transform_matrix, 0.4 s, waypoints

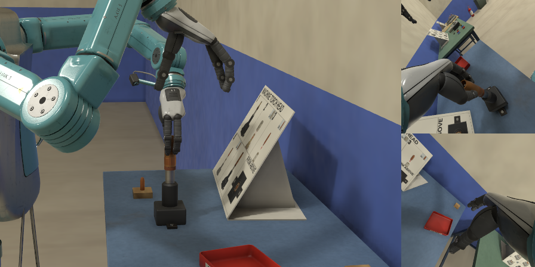R 457 -336 376, 0 0 -100, 100 0 0, 96, tips 15 -12 123, 24 105 124, 6 106 125. L 451 -1 179, 0 1 -100, -9 100 1, 18, tips 17 -30 124, 24 -63 126, 6 -63 125. Base. Camera 303 -1497 545, 14 97 -22, 99 -14 2
right matrix: -0.001 1.000 0.000 0.457 1.000 0.001 0.000 -0.336 0.000 0.000 -1.000 0.376; gripper: 0.096; thumb: 0.015 -0.012 0.123; index: 0.024 0.105 0.124; middle: 0.006 0.106 0.125
left matrix: -0.996 -0.088 0.003 0.451 -0.088 0.996 0.006 -0.001 -0.004 0.005 -1.000 0.179; gripper: 0.018; thumb: 0.017 -0.030 0.124; index: 0.024 -0.063 0.126; middle: 0.006 -0.063 0.125
base: 0.000 0.000 0.000

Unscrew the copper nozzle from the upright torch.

right matrix: -0.001 1.000 0.000 0.457 1.000 0.001 -0.001 -0.336 -0.001 0.000 -1.000 0.376; index: 0.023 0.106 0.124
left matrix: -0.798 -0.602 -0.007 0.450 -0.602 0.798 0.005 -0.001 0.002 0.008 -1.000 0.179; gripper: 0.004; thumb: 0.019 -0.046 0.119; index: 0.022 -0.053 0.123; middle: 0.006 -0.057 0.123
